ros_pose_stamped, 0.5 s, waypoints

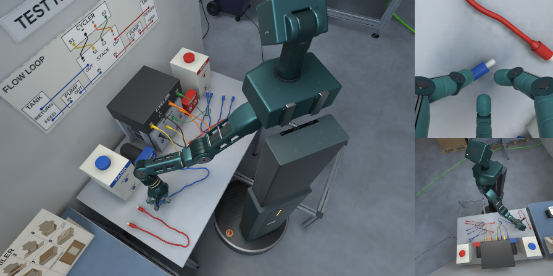R 96 495 868, -4 20 -98, 74 67 11, 28, tips 0 -23 153, 19 11 152, -20 11 152. Base. Camera -347 330 2055, 49 -13 -86, -35 -93 -6
pose: {position: {x: 0.0959, y: 0.4954, z: 0.8678}, orientation: {x: -0.398, y: -0.911, z: -0.085, w: 0.060}}
gripper: {position: 0.0285}
thumb: {thumb_x: 0.0000, thumb_y: -0.0225, thumb_z: 0.1529}
index: {index_x: 0.0194, index_y: 0.0112, index_z: 0.1523}
middle: {middle_x: -0.0196, middle_y: 0.0113, middle_z: 0.1523}
base: {forward: 0.0000, left: 0.0000, turn_left: 0.000}

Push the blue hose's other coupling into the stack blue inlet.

pose: {position: {x: 0.0904, y: 0.4949, z: 0.8357}, orientation: {x: -0.382, y: -0.918, z: -0.084, w: 0.062}}
gripper: {position: 0.0287}
index: {index_x: 0.0192, index_y: 0.0108, index_z: 0.1519}
middle: {middle_x: -0.0195, middle_y: 0.0117, middle_z: 0.1522}
base: {forward: 0.0001, left: 0.0000, turn_left: 0.000}
